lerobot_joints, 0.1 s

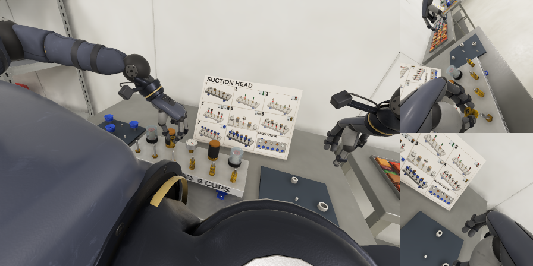R joints 124 89 -115 112 78 -65 26, 490 -443 206, 0 0 -100, 100 -2 0, 52, tips 15 13 124, 24 80 126, 6 80 126, -10 40 66, -21 39 60. L joints 101 36 -103 113 101 -45 -8, 445 8 155, 0 1 -100, -16 99 1, 9, tips 15 -35 124, 24 -58 125, 6 -58 125, -10 -43 57, -22 -42 52. Torso joints 705. Base. Camera 20 -189 489, 81 21 -55, 30 -95 8
{"right_j1.pos": 124.3, "right_j2.pos": 89.0, "right_j3.pos": -114.7, "right_j4.pos": 111.5, "right_j5.pos": 78.3, "right_j6.pos": -64.9, "right_j7.pos": 26.4, "right_grip.pos": 54, "right_thumb_x.pos": 15.3, "right_thumb_y.pos": 13.1, "right_thumb_z.pos": 124.3, "right_index_x.pos": 23.7, "right_index_y.pos": 79.8, "right_index_z.pos": 125.7, "right_middle_x.pos": 6.1, "right_middle_y.pos": 79.8, "right_middle_z.pos": 125.6, "right_ring_x.pos": -9.9, "right_ring_y.pos": 40.0, "right_ring_z.pos": 65.8, "right_little_x.pos": -21.5, "right_little_y.pos": 39.2, "right_little_z.pos": 59.9, "left_j1.pos": 101.2, "left_j2.pos": 36.2, "left_j3.pos": -102.5, "left_j4.pos": 112.5, "left_j5.pos": 100.9, "left_j6.pos": -44.7, "left_j7.pos": -8.4, "left_grip.pos": 9, "left_thumb_x.pos": 15.4, "left_thumb_y.pos": -34.8, "left_thumb_z.pos": 124.4, "left_index_x.pos": 24.1, "left_index_y.pos": -58.2, "left_index_z.pos": 125.0, "left_middle_x.pos": 5.8, "left_middle_y.pos": -58.5, "left_middle_z.pos": 125.1, "left_ring_x.pos": -10.3, "left_ring_y.pos": -43.2, "left_ring_z.pos": 56.8, "left_little_x.pos": -21.5, "left_little_y.pos": -41.7, "left_little_z.pos": 51.8, "t1.pos": 704.8, "forward.pos": 0.0, "left.pos": 0.0, "turn_left.pos": 0.0}

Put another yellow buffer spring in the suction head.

{"right_j1.pos": 124.3, "right_j2.pos": 89.1, "right_j3.pos": -114.7, "right_j4.pos": 111.6, "right_j5.pos": 78.4, "right_j6.pos": -64.9, "right_j7.pos": 26.4, "right_grip.pos": 54, "right_thumb_x.pos": 15.5, "right_thumb_y.pos": 12.7, "right_thumb_z.pos": 124.3, "right_index_x.pos": 23.7, "right_index_y.pos": 79.5, "right_index_z.pos": 125.7, "right_middle_x.pos": 6.1, "right_middle_y.pos": 79.4, "right_middle_z.pos": 125.6, "right_ring_x.pos": -9.9, "right_ring_y.pos": 40.0, "right_ring_z.pos": 65.8, "right_little_x.pos": -21.7, "right_little_y.pos": 39.1, "right_little_z.pos": 59.3, "left_j1.pos": 99.8, "left_j2.pos": 35.9, "left_j3.pos": -103.2, "left_j4.pos": 112.7, "left_j5.pos": 99.1, "left_j6.pos": -43.2, "left_j7.pos": -7.7, "left_grip.pos": 0, "left_thumb_x.pos": 16.7, "left_thumb_y.pos": -40.8, "left_thumb_z.pos": 122.8, "left_index_x.pos": 22.7, "left_index_y.pos": -53.4, "left_index_z.pos": 123.8, "left_middle_x.pos": 5.8, "left_middle_y.pos": -56.9, "left_middle_z.pos": 124.6, "left_ring_x.pos": -10.4, "left_ring_y.pos": -43.2, "left_ring_z.pos": 56.5, "left_little_x.pos": -21.0, "left_little_y.pos": -41.7, "left_little_z.pos": 52.1, "t1.pos": 704.9, "forward.pos": 0.1, "left.pos": 0.0, "turn_left.pos": 0.0}
